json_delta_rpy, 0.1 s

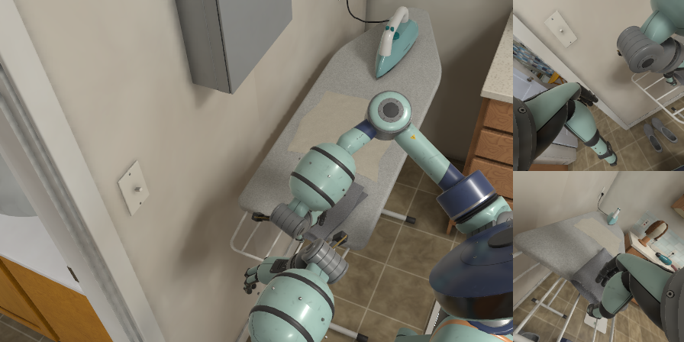R 482 -198 934, 0 -8 -100, -1 -100 8, 45, tips 15 16 124, 21 77 125, 4 77 125, -13 77 121. L 427 52 1061, 0 0 -100, -100 0 0, 96, tips 15 12 123, 21 -106 124, 4 -106 125, -13 -107 122. Camera 117 577 2097, 36 -57 -74, -89 -45 -8

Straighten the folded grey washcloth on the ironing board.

{"right": {"position": {"x": 0.8, "y": 0.4, "z": 9.7}, "rotation": {"roll": 1.0, "pitch": 0.1, "yaw": 1.6}, "grip": 0.48}}
